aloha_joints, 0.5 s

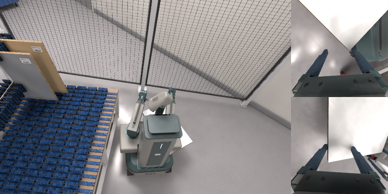R joints 15 16 33 14 -109 -37, 423 -212 277, -26 31 -92, -37 85 39, 80. L joints -18 11 11 5 -106 95, 381 40 267, -29 1 -96, -93 25 29, 80. Torso joints 6. Camera -801 306 2076, 60 -14 -79, -10 -99 10
[-0.317, 0.011, 0.011, 0.089, -1.853, 1.651, 1.00, 0.258, 0.016, 0.033, 0.247, -1.904, -0.649, 1.00, 0.006]

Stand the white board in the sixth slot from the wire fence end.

[-0.300, 0.013, 0.013, 0.117, -1.829, 1.670, 0.99, 0.247, 0.017, 0.034, 0.273, -1.914, -0.635, 1.00, 0.007]
